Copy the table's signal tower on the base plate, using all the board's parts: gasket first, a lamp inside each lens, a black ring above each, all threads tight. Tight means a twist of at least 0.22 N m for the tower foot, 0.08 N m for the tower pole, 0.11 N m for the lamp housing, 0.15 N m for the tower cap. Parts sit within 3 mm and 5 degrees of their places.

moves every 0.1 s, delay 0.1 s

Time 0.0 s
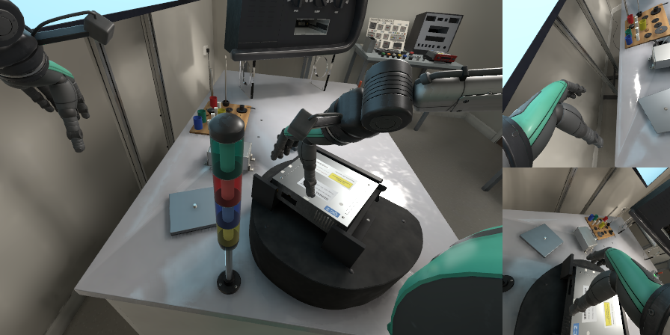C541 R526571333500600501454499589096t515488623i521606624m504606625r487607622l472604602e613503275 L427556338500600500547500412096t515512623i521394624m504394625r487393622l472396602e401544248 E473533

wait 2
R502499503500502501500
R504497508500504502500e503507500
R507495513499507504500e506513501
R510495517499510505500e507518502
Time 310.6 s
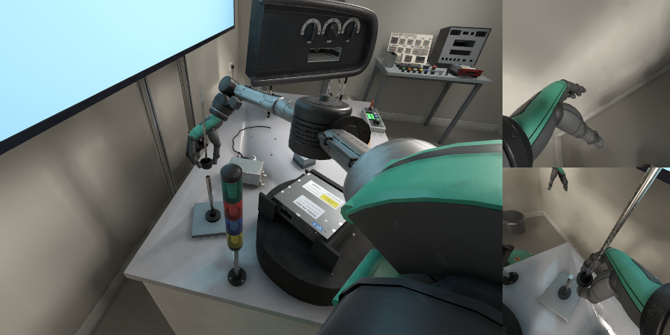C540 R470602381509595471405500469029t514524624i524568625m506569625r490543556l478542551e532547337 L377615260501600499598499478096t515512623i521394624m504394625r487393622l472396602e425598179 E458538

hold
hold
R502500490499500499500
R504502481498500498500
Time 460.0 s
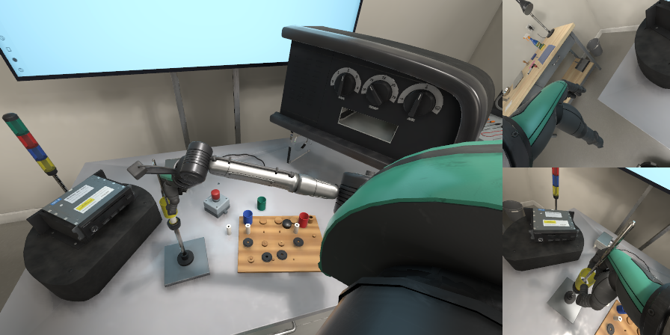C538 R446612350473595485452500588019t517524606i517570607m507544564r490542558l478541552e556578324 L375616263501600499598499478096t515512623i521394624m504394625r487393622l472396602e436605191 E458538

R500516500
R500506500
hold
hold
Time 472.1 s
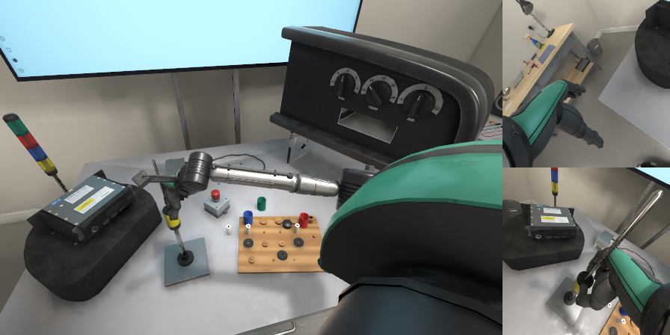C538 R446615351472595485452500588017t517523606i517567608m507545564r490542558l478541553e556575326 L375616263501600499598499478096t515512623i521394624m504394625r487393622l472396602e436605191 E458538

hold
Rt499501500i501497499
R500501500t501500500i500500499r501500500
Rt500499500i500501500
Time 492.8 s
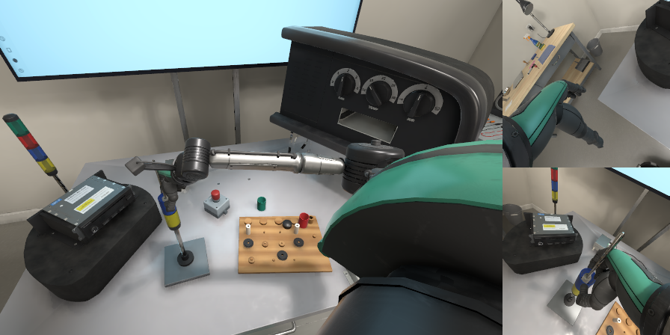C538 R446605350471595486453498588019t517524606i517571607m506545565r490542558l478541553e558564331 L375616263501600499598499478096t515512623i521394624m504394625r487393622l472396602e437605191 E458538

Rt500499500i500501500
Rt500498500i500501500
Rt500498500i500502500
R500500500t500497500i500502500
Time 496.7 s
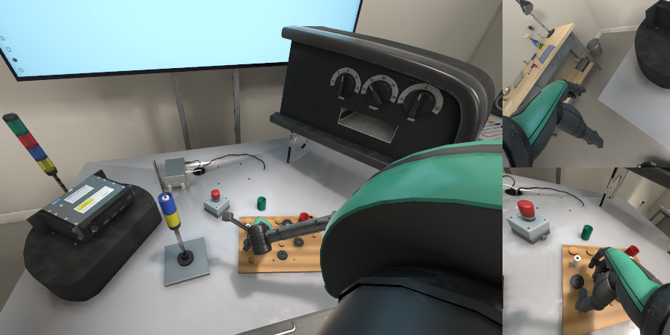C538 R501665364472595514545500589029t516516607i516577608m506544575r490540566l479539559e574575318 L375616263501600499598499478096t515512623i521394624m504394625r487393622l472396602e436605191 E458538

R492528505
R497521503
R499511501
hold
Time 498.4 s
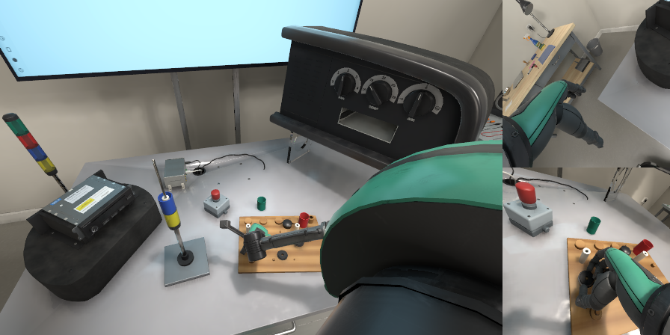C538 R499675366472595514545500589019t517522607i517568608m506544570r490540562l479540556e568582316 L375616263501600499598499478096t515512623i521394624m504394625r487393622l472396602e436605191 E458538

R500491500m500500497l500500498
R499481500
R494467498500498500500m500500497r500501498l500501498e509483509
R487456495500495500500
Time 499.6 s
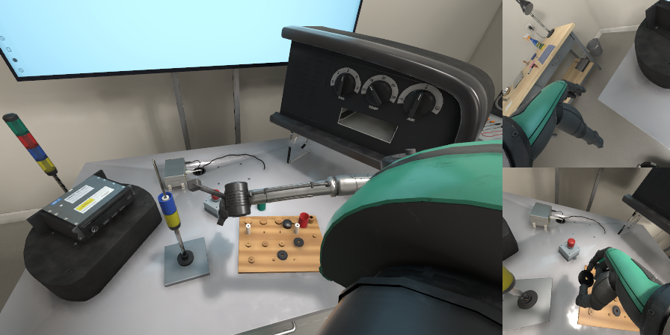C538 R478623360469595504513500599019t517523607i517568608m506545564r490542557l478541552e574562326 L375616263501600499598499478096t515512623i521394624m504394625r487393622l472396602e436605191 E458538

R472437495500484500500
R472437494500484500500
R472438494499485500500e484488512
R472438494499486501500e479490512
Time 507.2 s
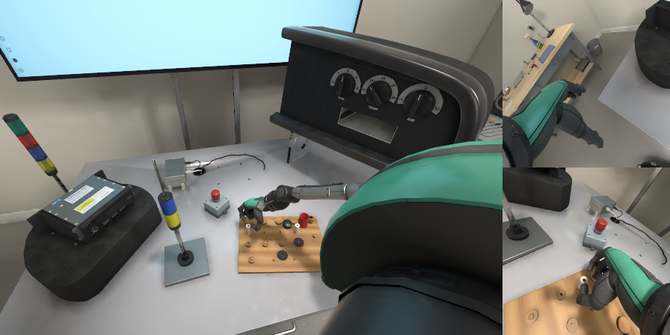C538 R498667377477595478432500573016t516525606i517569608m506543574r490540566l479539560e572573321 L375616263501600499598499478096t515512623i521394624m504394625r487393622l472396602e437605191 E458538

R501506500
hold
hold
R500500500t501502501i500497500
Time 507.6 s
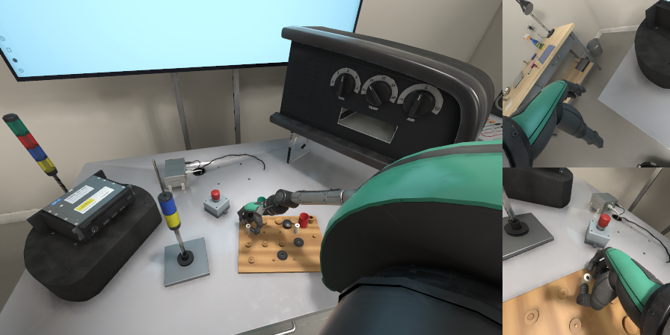C538 R498669377477595478432500573016t516525606i517569608m506543574r490540566l479539560e571574321 L375616263501600499598499478096t515512623i521394624m504394625r487393622l472396602e437605191 E458538

Rt501504501i500495500
Rt501504500i501495500
Rt501503500i501495500
Rt500502500i500495500
Rt500502500i500495500
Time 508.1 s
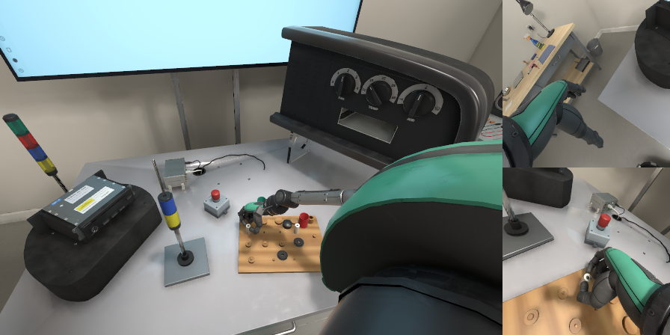C538 R498669377477595479432500573008t518529607i518562608m506543574r490540566l479539560e571574321 L375616263501600499598499478096t515512623i521394624m504394625r487393622l472396602e437605191 E458538

Rt500503500i501495500
Rt500504500
Rt500501499i500498499r500500499l500500499
Rt500502498i500497497m500500497r500500497l500500497
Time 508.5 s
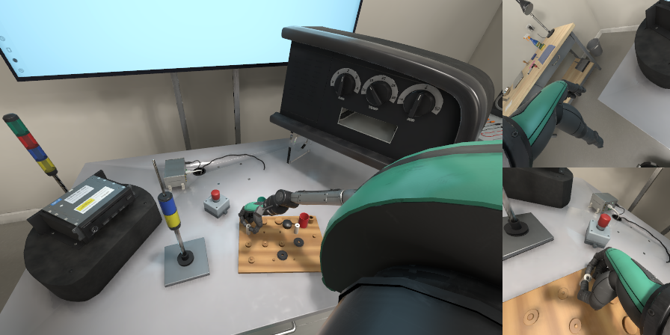C538 R498669377477595479432500573005t518532607i519559609m506543574r490540566l479539560e571574321 L375616263501600499598499478096t515512623i521394624m504394625r487393622l472396602e437605191 E458538

hold
Rt501504498i501495498m500500497r500500497l501500497
Rt500503499m500500497r500500497
Rm500500497r500500497l501501498
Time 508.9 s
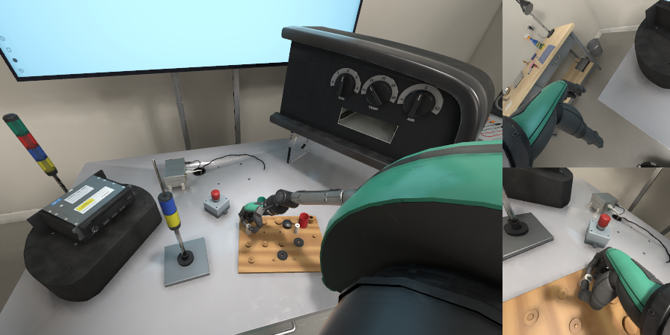C538 R498669377477595479432500573004t518532606i518559608m506544571r490540563l479539556e571574321 L375616263501600499598499478096t515512623i521394624m504394625r487393622l472396602e437605191 E458538

Rm500500497r500500497l500501498
R500498500m500500497l500501498
R500490500m500500497r500501498l500501498
R498479500
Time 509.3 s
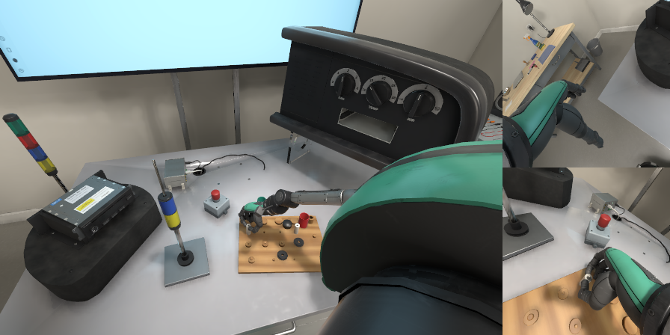C538 R498669377477595479432500573004t518533606i518559609m506544567r490540560l479540554e571574321 L375616263501600499598499478096t515512623i521394624m504394625r487393622l472396602e437605191 E458538

R491465496500501500500
R483455491500502500500i501495497m500501499r499501499
R477448487500504500500
R474445486500505500500
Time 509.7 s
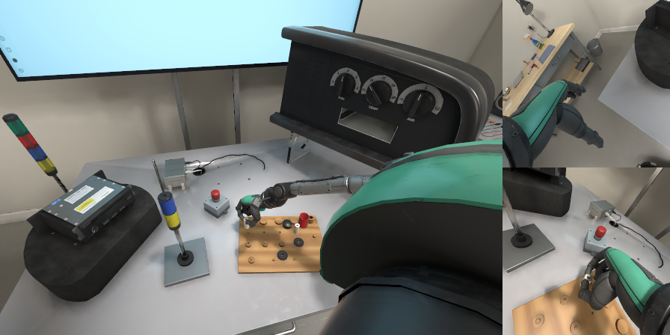C538 R495657376477595479433500574003t518533606i519558609m506544565r490541558l479541553e576564324 L375616263501600499598499478096t515512623i521394624m504394625r487393622l472396602e436605191 E458538

R472442485499506500500
R470440485499506500500
R470438485499507500500
R471437486500507500500
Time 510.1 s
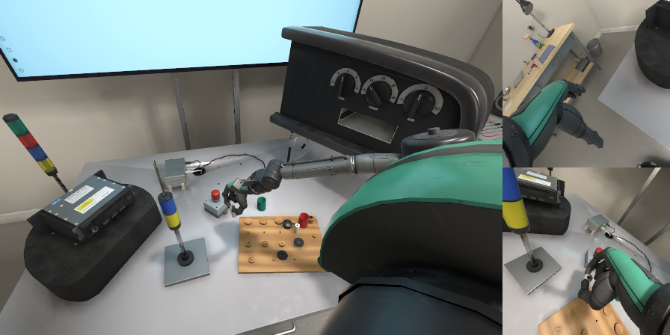C538 R482631369476595481440500580003t518533606i519558608m506545565r490541558l479541553e580552326 L375616263501600499598499478096t515512623i521394624m504394625r487393622l472396602e436605191 E458538

R471438486500507500500
R471438486500507500500
R471437485499507500500
R472437486499506500500
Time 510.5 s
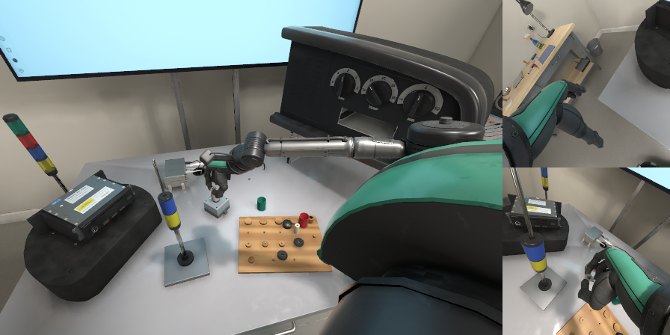C538 R471605363474595485449500586003t518533606i519558608m506545565r490541558l479541553e578551328 L375616263501600499598499478096t515512623i521394624m504394625r487393622l472396602e436605191 E458538

R472437486499506500500
R472438485500505500500e469499515
R471438484500505500500e463497516
R471440485500505500500e458496516
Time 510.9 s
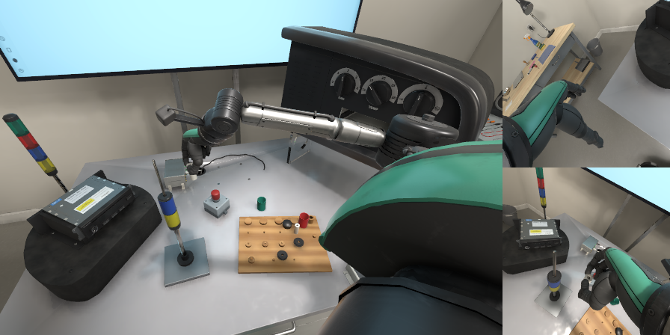C538 R460579357472595487456500590003t518533606i519558608m506545565r490541558l479541553e566550333 L375616263501600499598499478096t515512623i521394624m504394625r487393622l472396602e436605191 E458538

R474452486e460495513
R479468488500502499500
R487483493
R495493497
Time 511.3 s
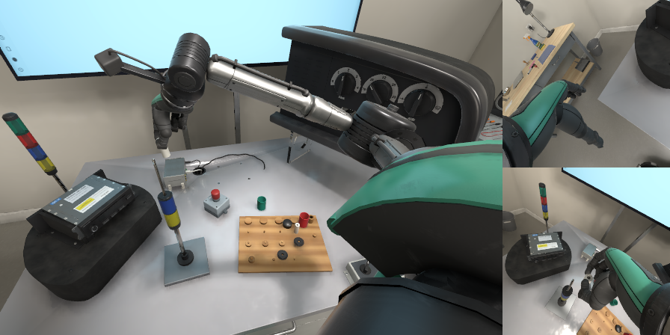C538 R450561352472595488460500592003t518533606i519558608m506545565r490541558l479541553e553548337 L375616263501600499598499478096t515512623i521394624m504394625r487393622l472396602e437605191 E458538

hold
hold
hold
hold
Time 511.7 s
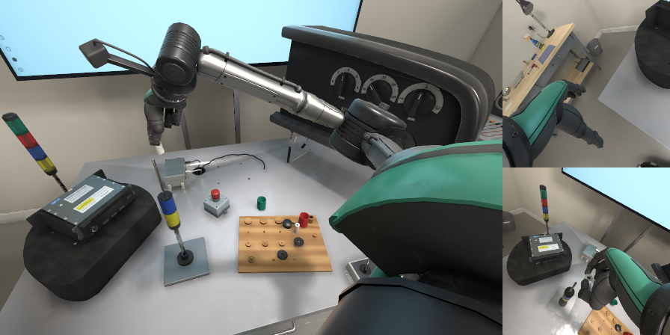C538 R449561351472595488460500592003t518533606i519558608m506545565r490541558l479541553e552548337 L375616263501600499598499478096t515512623i521394624m504394625r487393622l472396602e436605191 E458538

R495501498
R490502496
R489503495
R490504495
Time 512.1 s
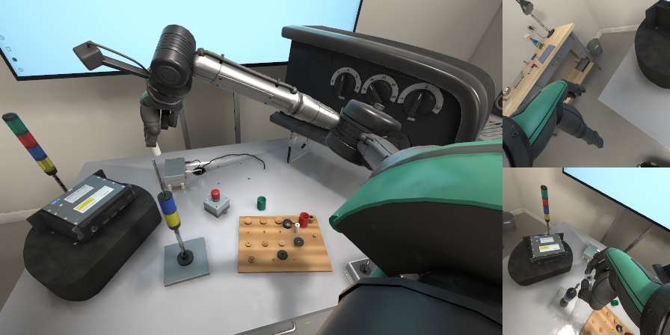C538 R446562350472595488460500592003t518533606i519558608m506545565r490541558l479541553e549549338 L375616263501600499598499478096t515512623i521394624m504394625r487393622l472396602e436605191 E458538

R494506498
R498508501
R501510502
R501512501
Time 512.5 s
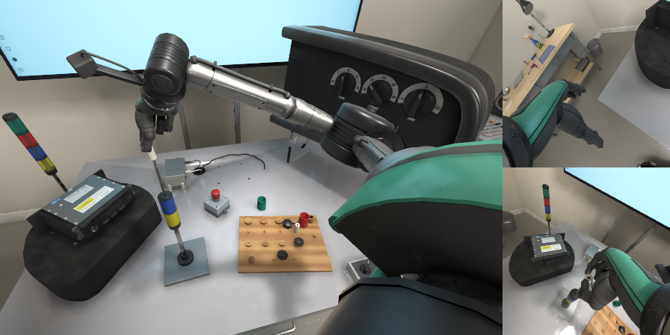C538 R445565350472595488460500592003t518533606i519558608m506545565r490541558l479541553e549550338 L375616263501600499598499478096t515512623i521394624m504394625r487393622l472396602e436605191 E458538

R502520500
R503528499
R503538499
R501542500
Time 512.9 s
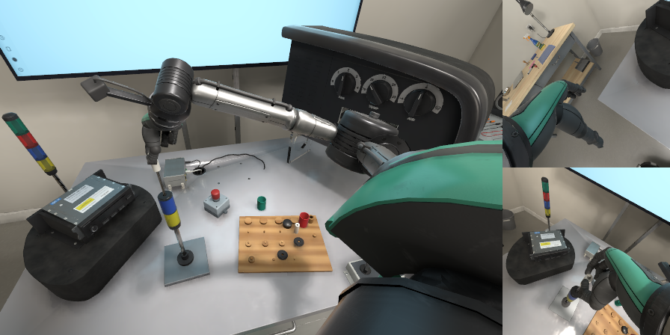C538 R446576350472595488460500592003t518533606i519558608m506545565r490541558l479541553e552554336 L375616263501600499598499478096t515512623i521394624m504394625r487393622l472396602e436605191 E458538

R500542500
R500538499
R500527499
R501517500e503502498
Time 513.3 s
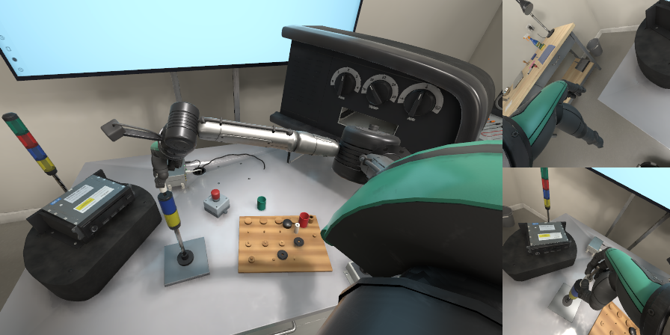C538 R446591350472595488460500592003t518533606i519558608m506545565r490541558l479541553e554559334 L375616263501600499598499478096t515512623i521394624m504394625r487393622l472396602e436605191 E458538

R501507500t501502499r500501499l500500499
hold
hold
R500501500
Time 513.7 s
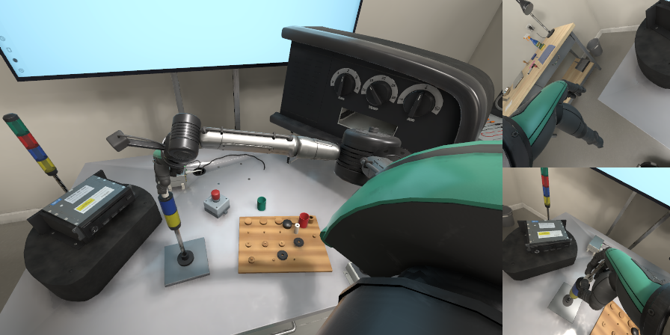C538 R446593350472595488460500592003t519533606i519558608m506545565r490542557l478541552e555559334 L375616263501600499598499478096t515512623i521394624m504394625r487393622l472396602e437605191 E458538

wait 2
Ri500497499
Rt500501500i500499500
Rt500499500i500501500
Rt500498500i500501500
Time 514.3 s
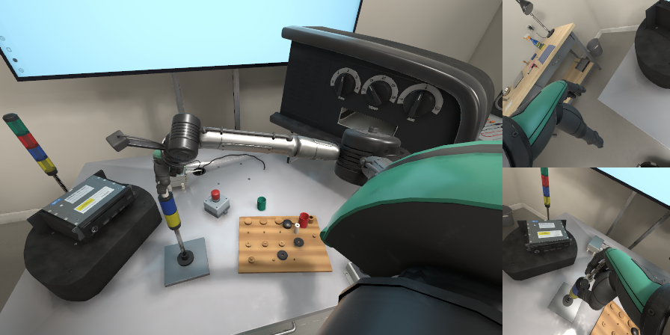C538 R446593350472595488460500592004t519533606i519559608m506545565r490542557l478541552e554559334 L375616263501600499598499478096t515512623i521394624m504394625r487393622l472396602e437605191 E458538

Rt500497501i500502500
Rt500497501i500503500
R500499500t499494501i499507500m500500502r500499501l500500501
Rt498490500i498511500m500499505r500500502l500500503
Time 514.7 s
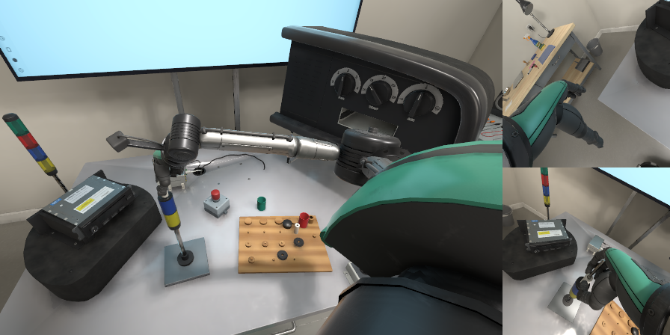C538 R446593350472595488460500592010t519528607i518563608m506545565r490542557l478541552e554559334 L375616263501600499598499478096t515512623i521394624m504394625r487393622l472396602e436605191 E458538

Rt498493500i498510500m500499507r500499506l500499503
Rt499497499m500500506l501497504
Rm500500504r500500503l501498503
Rr500500502l501499503
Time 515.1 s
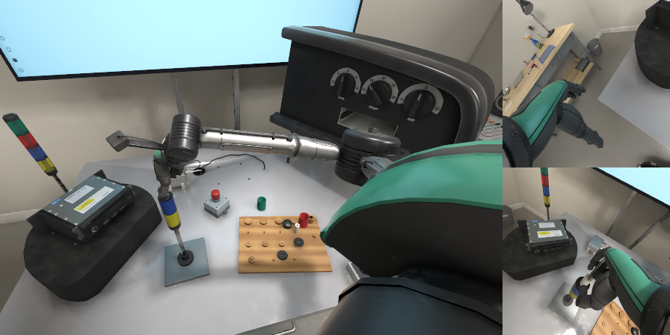C538 R446593350472595488460500592021t517522607i517573608m506544573r490541563l479538557e554559334 L375616263501600499598499478096t515512623i521394624m504394625r487393622l472396602e436605191 E458538

Rm500500501r500500502
Rm500500501
Rr500499501l500501501
R500499500r500499501
R502499501t500497500i500502500
R510496504t499495500i499505499l500500501
R521496508
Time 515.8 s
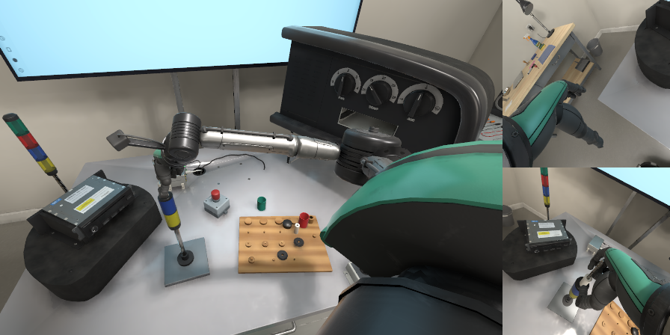C538 R447592351472595488460500592025t517519607i516575608m506544574r490540566l478539559e556559334 L375616263501600499598499478096t515512623i521394624m504394625r487393622l472396602e437605191 E458538

R530502511500501500500i500503500
R535511512500503501500
R543523514500505500500
R551532517500507500500
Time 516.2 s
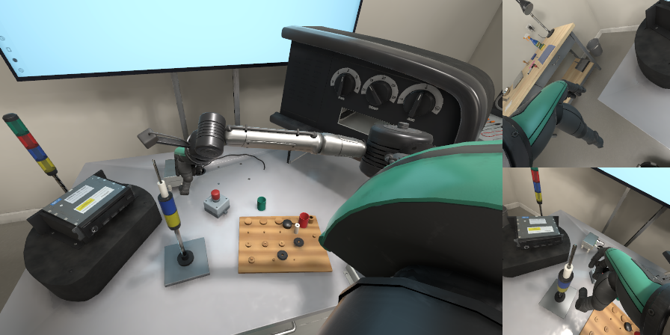C538 R461597356471595489464500593029t516517607i516578608m506544574r490540566l478539560e569555331 L375616263501600499598499478096t515512623i521394624m504394625r487393622l472396602e436605191 E458538

R556537518499508500500
R557537518499508500500
R557537517500508500500
R557537517500509500500
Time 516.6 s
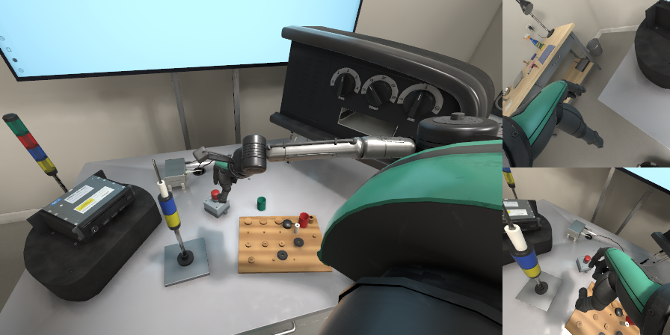C538 R483612363470595492475500597029t516517607i516578608m506544574r490540566l478539560e585546324 L375616263501600499598499478096t515512623i521394624m504394625r487393622l472396602e436605191 E458538

R557537518500510500500
R557536518500510500500
R558536518500509499500
R558536518500509499500
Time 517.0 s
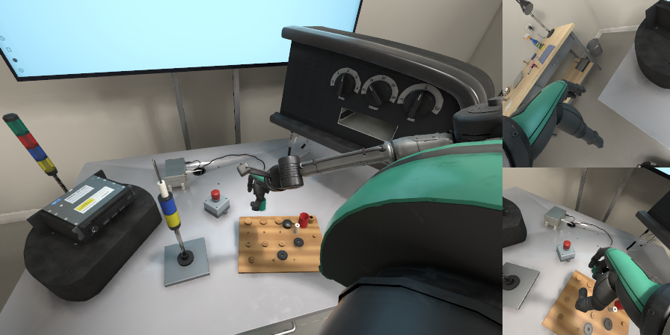C538 R507627371469595496488500599029t516517607i516578608m506544574r490540566l478539560e592538319 L375616263501600499598499478096t515512623i521394624m504394625r487393622l472396602e436605191 E458538

R558535519500509500500
R558535519500510500500
R558534519500509500500
R558534518501508499500
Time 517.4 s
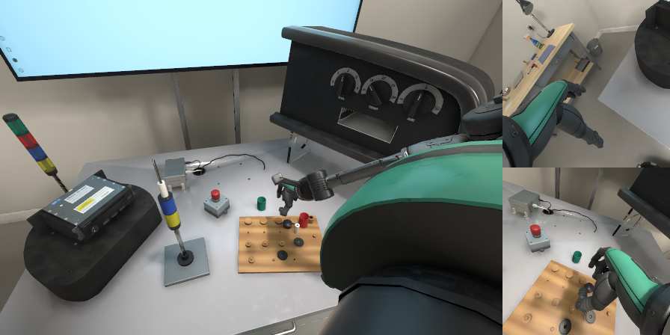C538 R530641379468595499500501600029t516517607i516578608m506544574r490540566l478539560e593537318 L375616263501600499598499478096t515512623i521394624m504394625r487393622l472396602e436605191 E458538

R557533518501508499500
R554533517500508500500
R543528514500506500500
R529521509500504500500
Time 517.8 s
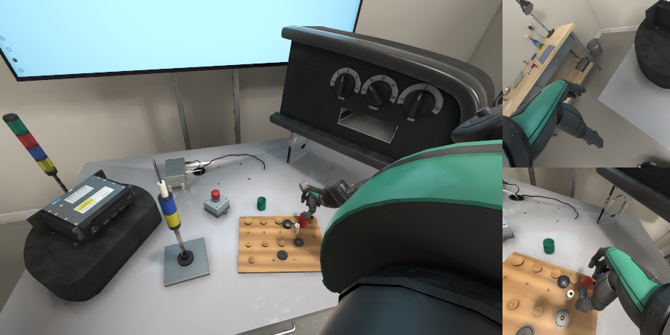C538 R552654386469595502510501600029t516517607i516578608m506544574r490540566l478539560e592542318 L375616263501600499598499478096t515512623i521394624m504394625r487393622l472396602e436605191 E458538

R514511504
hold
R500500500
hold
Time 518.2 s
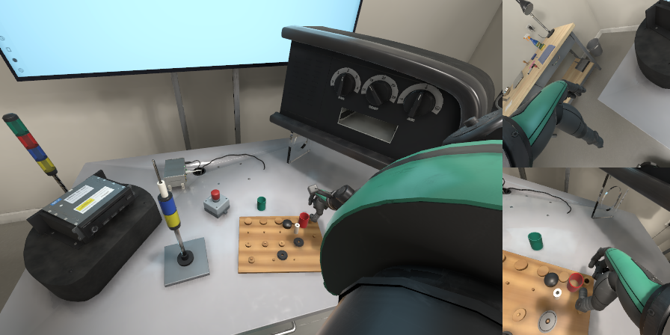C538 R555657387469595503512501599029t516517607i516578608m506544574r490540566l478539560e592544319 L375616263501600499598499478096t515512623i521394624m504394625r487393622l472396602e437605191 E458538

hold
R494507501
R489514502
R489520503
R493521502
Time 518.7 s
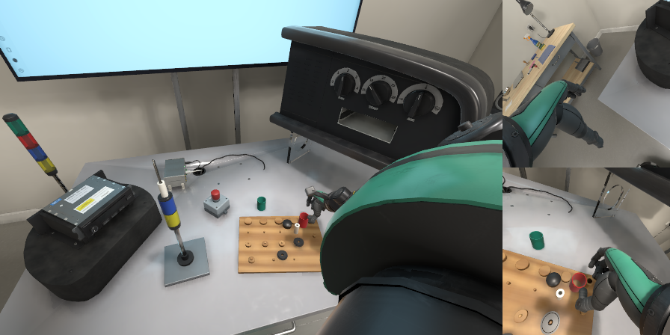C538 R552661388469595503512501599029t516517607i516578608m506544574r490540566l478539560e590549319 L375616263501600499598499478096t515512623i521394624m504394625r487393622l472396602e436605191 E458538

R497519500
R499513500
R500506500e495504503
hold
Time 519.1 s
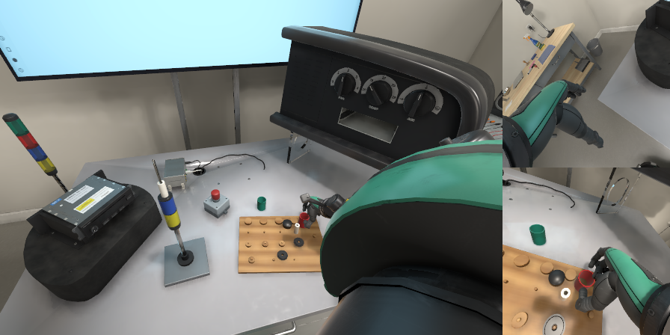C538 R551668388469595503512501599029t516517607i516578608m506544574r490540566l478539560e587554320 L375616263501600499598499478096t515512623i521394624m504394625r487393622l472396602e436605191 E458538

hold
Rt500502500i500497500
Rt501508500i501492500
Rt501509500
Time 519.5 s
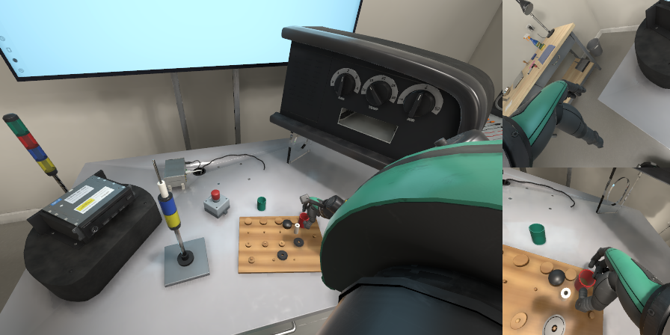C538 R551668389469595503512500599027t516518607i516576608m506544574r490540566l478539560e587554320 L375616263501600499598499478096t515512623i521394624m504394625r487393622l472396602e437605191 E458538

Rt500502499i500498499m500500499r500500499l501500499
Rt500501499i500498499m500500497r500500497l501500497
Rt500501499
Rt501503499m500500497r500500497l501500497
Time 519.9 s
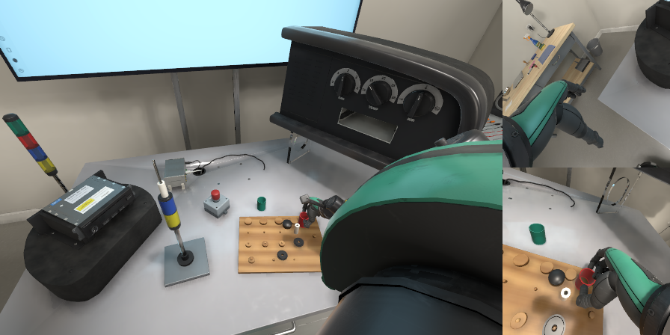C538 R551668388469595503512500599020t516523606i517571607m506544572r490540564l479539558e587554320 L375616263501600499598499478096t515512623i521394624m504394625r487393622l472396602e436605191 E458538

Rt501504499i501497499m500500497r500500497
Rm500500497l500500498
Rt500503500m500500497r500500497l500500498
Rm500500497r500501498l500501498
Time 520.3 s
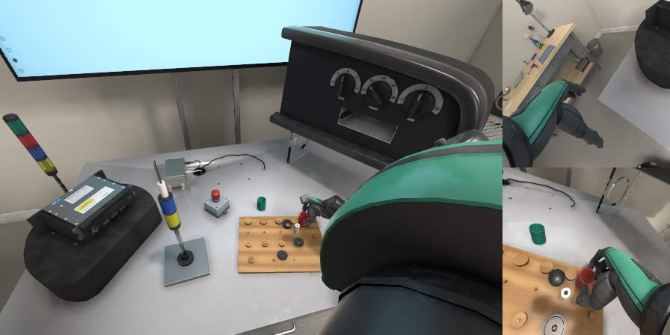C538 R551668388469595503512500599018t517524606i517571607m506544568r490540561l479539555e587554320 L375616263501600499598499478096t515512623i521394624m504394625r487393622l472396602e436605191 E458538

R500498500i500496500m500500497r500501498
R500491500t500503499m500501498l500501499
R498482500
R489473498500499500500t500504499r500501499l500501499
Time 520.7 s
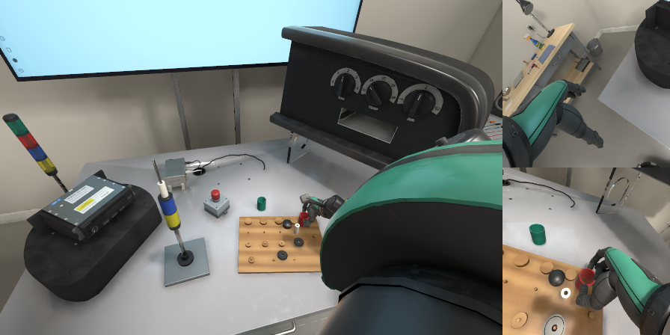C538 R551666388469595503512500599019t517524606i517570608m506544565r490540559l479540553e588551320 L375616263501600499598499478096t515512623i521394624m504394625r487393622l472396602e437605191 E458538

R478467495500498500500
R467460491500496500500
R459456488500495500500r499501499
R455454486500494500500
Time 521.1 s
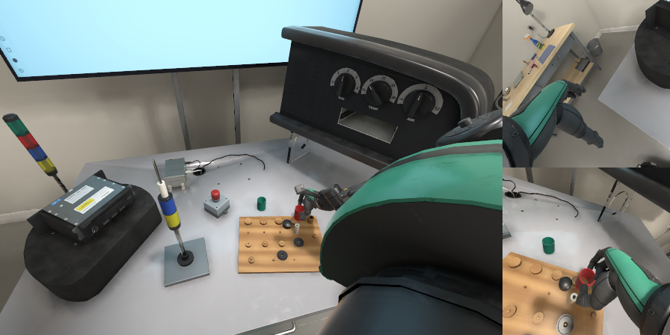C538 R541652386469595503508500600019t517524606i517570608m506545565r490541558l478541552e592541319 L375616263501600499598499478096t515512623i521394624m504394625r487393622l472396602e436605191 E458538

R454454486500494500500
R455454485500494500500
R455454485499493500500
R455455484499493500500
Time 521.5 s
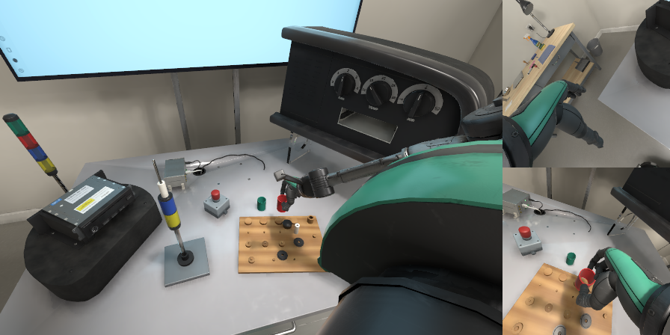C538 R523633379469595501501500600019t517524606i517570608m506545565r490542557l478541552e594535317 L375616263501600499598499478096t515512623i521394624m504394625r487393622l472396602e436605191 E458538

R455455484500493501500
R455455484500494501500
R455454484500494500500
R454454483499493500500
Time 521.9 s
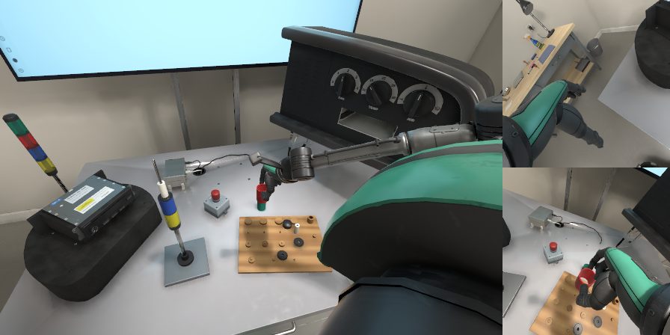C538 R505615373469595498492500600019t517524606i517570608m506545565r490542557l478541552e593535318 L375616263501600499598499478096t515512623i521394624m504394625r487393622l472396602e436605191 E458538

R455454483499493500500
R456454483500494500500
R456454484500494500500
R456454484500494501500
